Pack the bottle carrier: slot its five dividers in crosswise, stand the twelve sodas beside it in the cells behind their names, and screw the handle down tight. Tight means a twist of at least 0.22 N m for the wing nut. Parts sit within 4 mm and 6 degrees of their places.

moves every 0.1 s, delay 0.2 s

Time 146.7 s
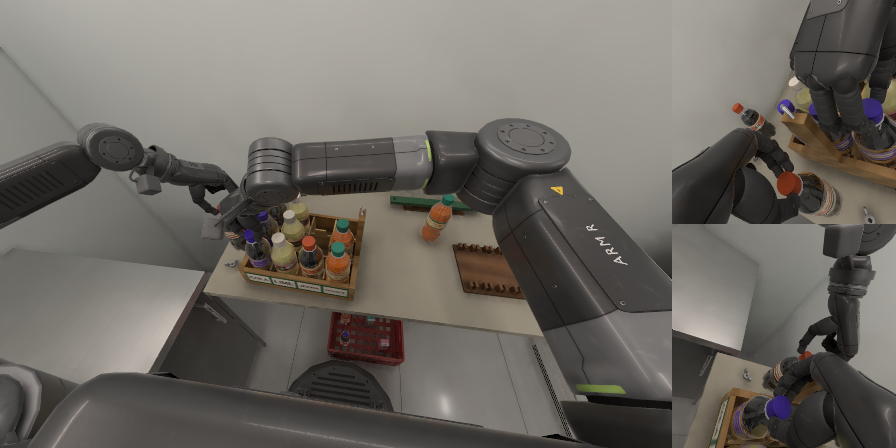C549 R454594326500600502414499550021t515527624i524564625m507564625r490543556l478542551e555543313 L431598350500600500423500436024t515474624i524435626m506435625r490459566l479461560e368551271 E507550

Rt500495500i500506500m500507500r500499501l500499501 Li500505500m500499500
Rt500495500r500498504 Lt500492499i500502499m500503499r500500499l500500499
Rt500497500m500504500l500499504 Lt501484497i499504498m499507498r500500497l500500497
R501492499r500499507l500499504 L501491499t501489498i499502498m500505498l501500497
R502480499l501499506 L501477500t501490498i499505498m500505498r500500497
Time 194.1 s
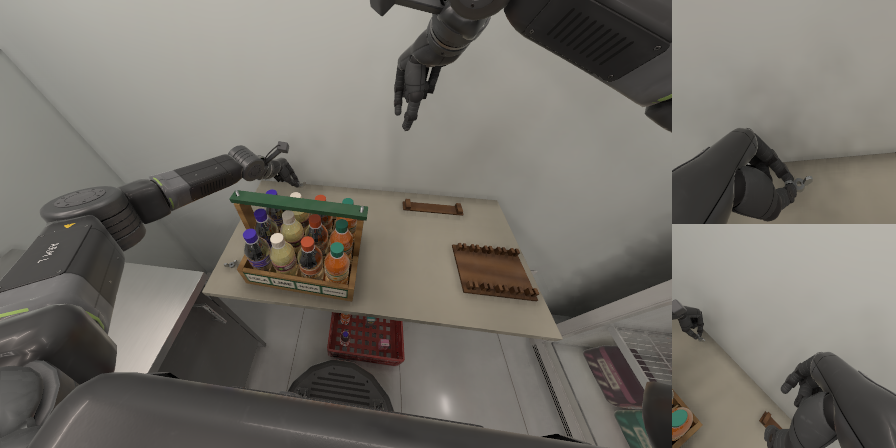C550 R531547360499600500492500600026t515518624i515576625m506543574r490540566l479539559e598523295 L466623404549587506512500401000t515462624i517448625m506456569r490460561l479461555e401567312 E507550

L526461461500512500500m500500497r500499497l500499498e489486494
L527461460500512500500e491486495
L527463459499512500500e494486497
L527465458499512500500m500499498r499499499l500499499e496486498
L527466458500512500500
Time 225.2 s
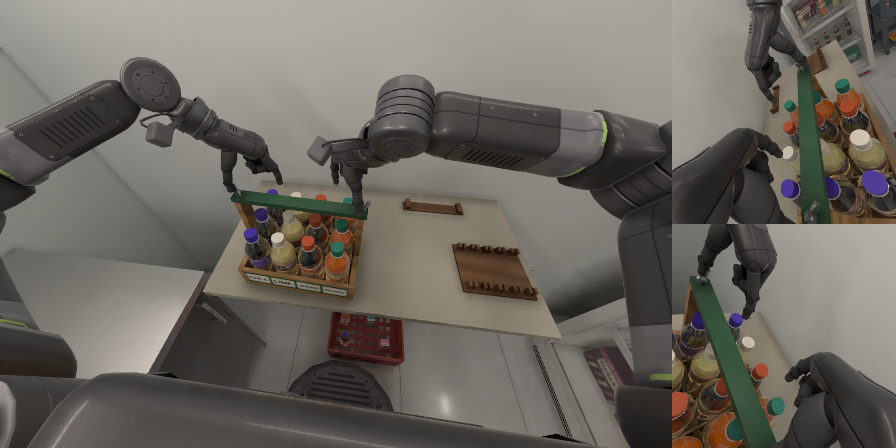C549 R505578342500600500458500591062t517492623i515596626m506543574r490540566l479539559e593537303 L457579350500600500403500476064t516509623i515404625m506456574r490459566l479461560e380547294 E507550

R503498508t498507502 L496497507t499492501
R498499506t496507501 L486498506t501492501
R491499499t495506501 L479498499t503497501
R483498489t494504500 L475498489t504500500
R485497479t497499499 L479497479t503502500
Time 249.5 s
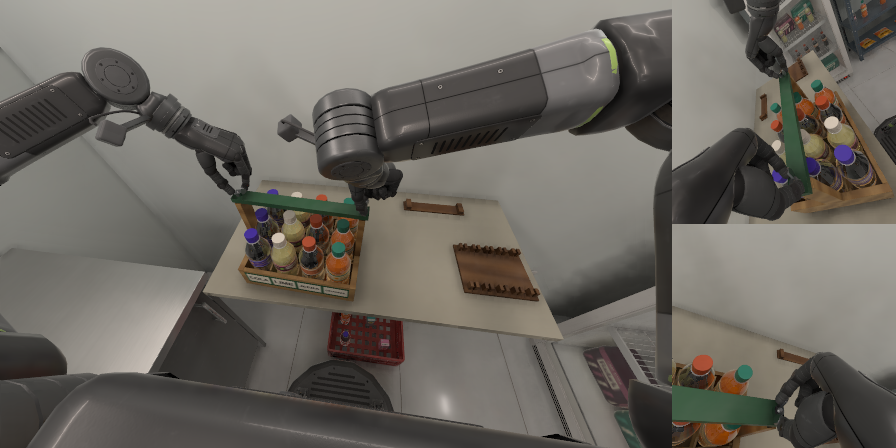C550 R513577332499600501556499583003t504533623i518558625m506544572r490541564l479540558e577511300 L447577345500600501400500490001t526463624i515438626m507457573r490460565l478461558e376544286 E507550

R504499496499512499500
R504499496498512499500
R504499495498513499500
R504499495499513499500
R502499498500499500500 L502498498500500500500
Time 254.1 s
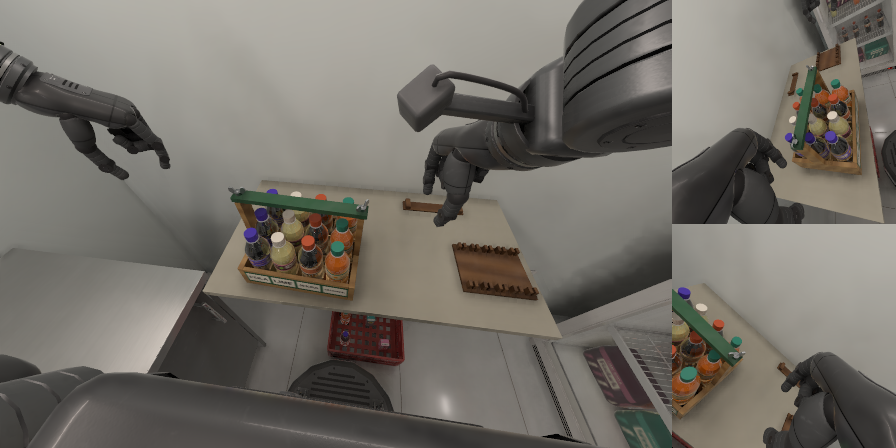C549 R535554310501600500501500600030t515515624i515578626m506544574r490540566l478540559e614511275 L419555331500600500411500454029t515484624i515422626m506457574r490460566l478461559e366545265 E507550

done
